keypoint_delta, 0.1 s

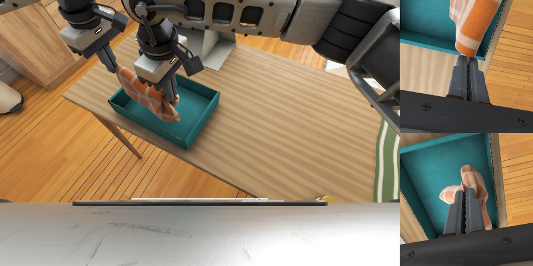R -72 336 283, 0 100 0, -49 0 -87, 2. L -236 337 373, 0 100 0, -49 0 -87, 2. Base. Head 0 63. Camera 520, 0 89 45, 100 0 0

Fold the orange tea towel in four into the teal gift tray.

R500497501502500503498499495 L500497501502500503497500495 B500500500 E501500
